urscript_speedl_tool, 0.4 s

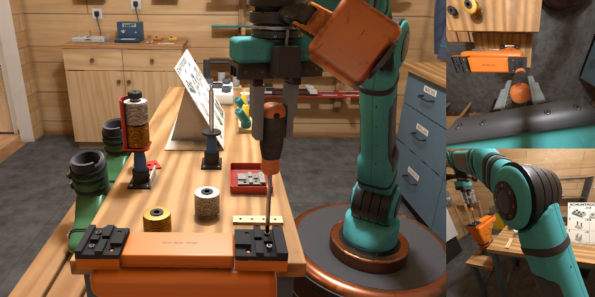R 68 178 515, 1 100 -2, 97 0 23, 31. Camera 1292, 0 37 93, 100 -1 0

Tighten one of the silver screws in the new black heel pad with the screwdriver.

speedl(in_tool([0.001, -0.003, -0.002, 0.03, -0.02, 2.07]), a=5)
rq_move(205)
